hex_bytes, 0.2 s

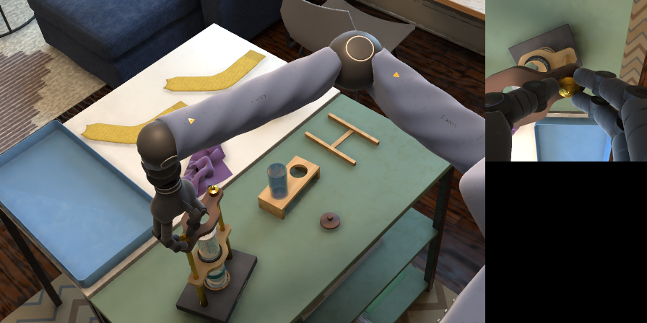R -280 1238 917, 1 100 0, -75 1 -67, 15, tips 0 -19 176, 15 18 178, -15 18 178. Camera 1576, -8 73 67, 99 11 0

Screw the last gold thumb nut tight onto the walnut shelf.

8087F78077FE8019BFFFA800800800800800800800800800
